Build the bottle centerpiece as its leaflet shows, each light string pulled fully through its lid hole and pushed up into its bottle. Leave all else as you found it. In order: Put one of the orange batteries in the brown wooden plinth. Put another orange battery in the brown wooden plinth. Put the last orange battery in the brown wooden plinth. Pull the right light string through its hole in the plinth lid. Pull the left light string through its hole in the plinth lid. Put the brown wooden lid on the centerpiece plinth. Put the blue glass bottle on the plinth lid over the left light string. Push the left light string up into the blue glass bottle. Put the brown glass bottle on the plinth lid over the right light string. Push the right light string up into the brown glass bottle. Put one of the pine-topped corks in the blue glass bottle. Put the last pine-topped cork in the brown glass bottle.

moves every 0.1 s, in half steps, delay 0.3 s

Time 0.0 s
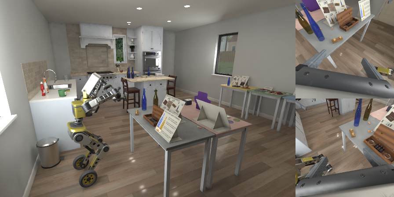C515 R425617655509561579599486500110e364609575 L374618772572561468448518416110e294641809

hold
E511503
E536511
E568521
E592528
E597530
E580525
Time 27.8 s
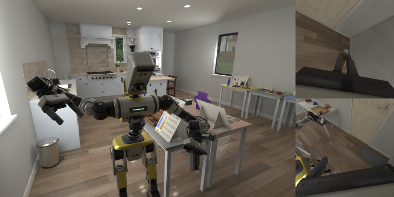C515 R418563402574561473476486404110e354554481 L547622396480562424418447479013e590616497

B447500500
B443500500
B439500500
B436500500
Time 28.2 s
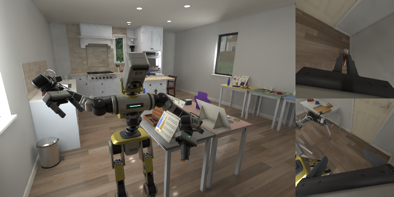C515 R410563421574561473476486404110e347554500 L539622416480562424418447479013e582616516

B433500500
B431500500
B430500500
B429500500
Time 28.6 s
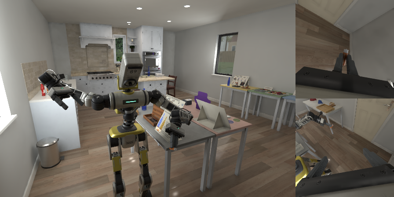C515 R400563448574561473476486404110e336554526 L529622442480561424418447479013e572616542

B429500500
B430500500
B432500500
B433500500
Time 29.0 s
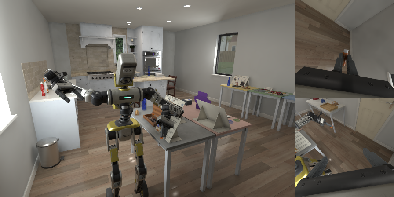C515 R388563477574561472476486404110e325554556 L518622471480561424418447479013e560616572

R500500500 B436500500
B439500500
B443500500
B447500500
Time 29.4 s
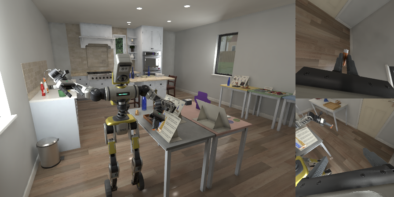C515 R378563505574561472476486404110e314554584 L507622499481561424418447479013e549616599

B452500500
B457500500
B463500500
B470500500
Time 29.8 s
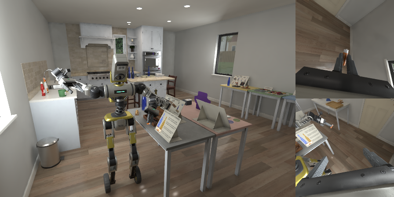C515 R369563527574561472476486404110e305554606 L498622521481561424418448479013e541616622

B476500500
B482500500
B489500500
hold
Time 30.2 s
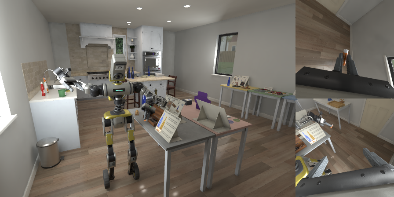C515 R364563540574561472476486404110e300554619 L493622535481561424418448479013e536616635

B500500504
B500500512
B500500522
L501498503 B500500531
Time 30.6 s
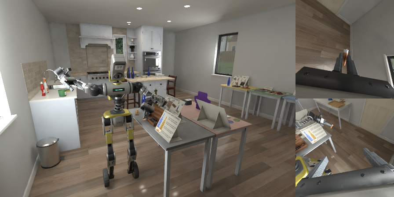C515 R363563542575561473477486404110e299554621 L492622537481562424418448478013e535616638

R503500499 B500500539
B499500547
L502500501 B499500554
B500500560
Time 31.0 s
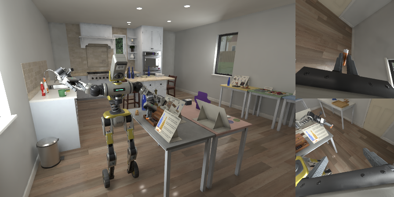C515 R373563538577561480485486402110e302554610 L502622545488562422420448471013e535616649

R501500498 B500500566
B500500571
R502500501 B500500574
B500500577
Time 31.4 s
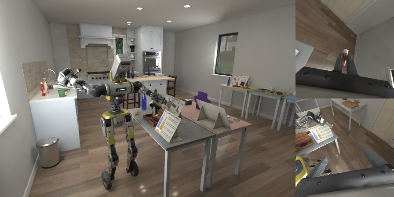C515 R390563533579561492501486401110e308554596 L517622560500561421425447459013e534616664

L501500501 B500500579
B500500580
B500500580
B500500579
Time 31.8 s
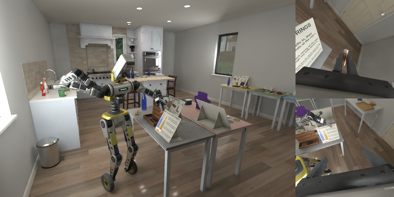C515 R421563530578561513527486405110e327554567 L536622589521561424439447441013e524616698

B500500577
B500500573
L499500498 B500500569
B500500564
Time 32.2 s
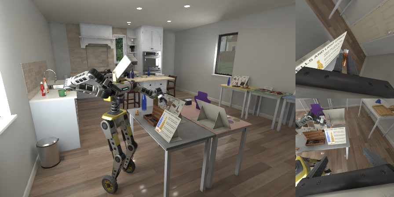C515 R450563535573561531549486414110e349554548 L547622620538561431455447428013e508616722

B500500558
B500500551
B500500544
R498500498 B500500536
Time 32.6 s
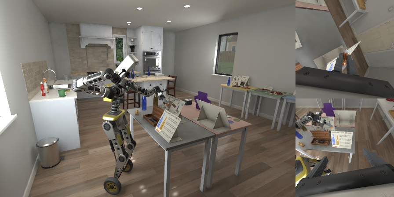C515 R471563544565561545565486426110e370554536 L550622647551561440470447420013e491616739

L500500498 B500500527
B500500519
B500500510
R500500498 L500500498
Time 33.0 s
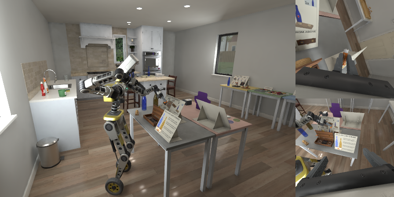C515 R483563551559561552573486433110e383554532 L549622662558561446479447417013e480616747

hold
hold
hold
L481524510504496528500
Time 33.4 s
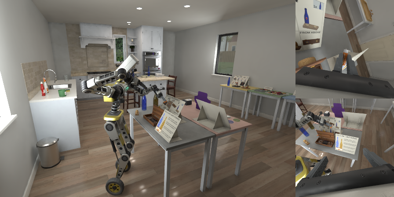C515 R484563552559561553574486435110e385554531 L548622664559561448481448417013e479616748

L462548521509492555500
L452562528515490563500
L445568533525488558500
L437576542535488551500
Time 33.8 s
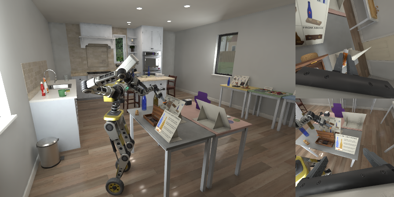C515 R484563552559561553574486435110e385554531 L544627666547574452494448415013e481615747

L432584550542486543500
L432586554546484526500
L435586556545482510500
L439586555538480495500
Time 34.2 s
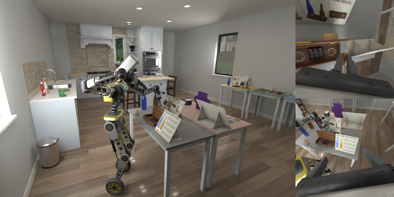C515 R484563552559561553574486435110e385554531 L533642674520594472517469407013e483614745

L446588553529480485500
L457592542517482485500
L470592529505486488500
L485580515501492492500
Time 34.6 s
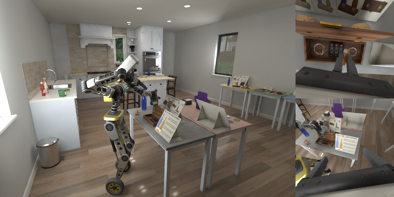C515 R484563552559561553574486435110e385554531 L519661686518598505532499405013e479617747

L495562506500496496500
L498534502
hold
hold
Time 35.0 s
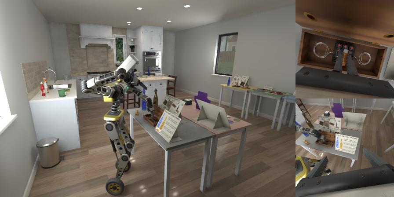C515 R484563552559561553574486435110e385554531 L514681692525596512541500409013e469623751

hold
L500510498502500496500
L498518498505500490500
L498518498505500490500
L500514498
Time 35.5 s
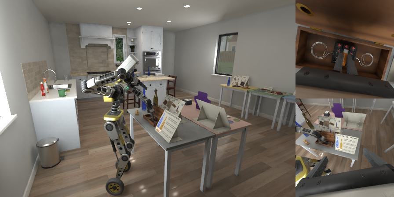C515 R484563552559561553574486435110e385554531 L514682692526596512541500409013e468623750

L500508500
hold
hold
L500500500500500500507
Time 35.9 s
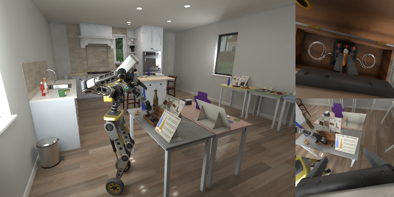C515 R484563552559561553574486435110e385554531 L513686692531594514541500409013e467625750

L496502498
L494506499500500502500
L496508498498500504500
L496512498497500508500
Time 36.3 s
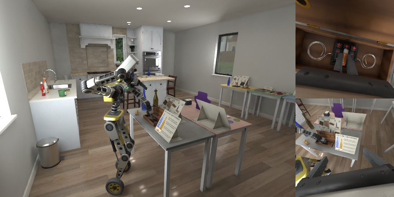C515 R484563552559561553574486435110e385554531 L513686692531594514541500409013e467625750

L496514498495500508500
L496514496497500506500
L496516498499500506500
L496518498
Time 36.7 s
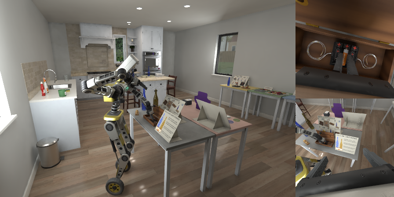C515 R484563552559561553574486435110e385554531 L513688692528595513542500409013e467625749

L494518499
hold
L502500500500500500507
hold
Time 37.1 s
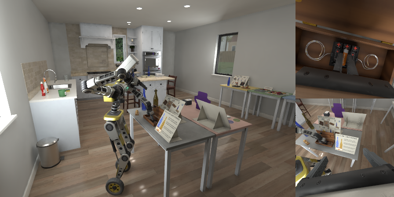C515 R484563552559561553574486435110e385554531 L513689692526596512542500409013e467626749

hold
hold
hold
hold
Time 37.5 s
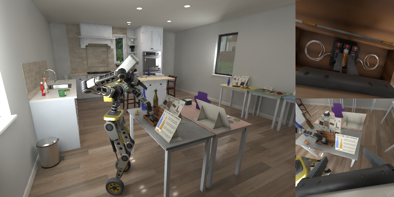C515 R484563552559561553574486435110e385555531 L513690692526596512542500409013e467626749

L502500500500500500514
L502500500500500500506
L498500500
hold
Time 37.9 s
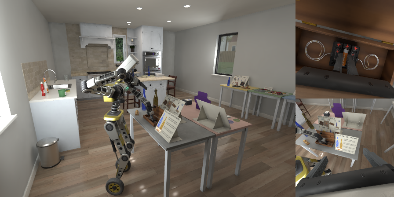C515 R484563552559561553574486435110e385554531 L513689692526596512542500409027e467626749

L498498500
L496482498
L494458499
L496430502500500500505
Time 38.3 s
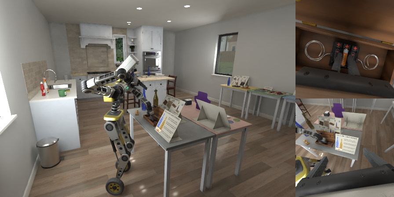C515 R484563552559561553574486435110e385554531 L513689692526596512542500409019e467626749

L501410512500498500503
L506400528500496500500
L510398543500492500500
L513406561500490500500
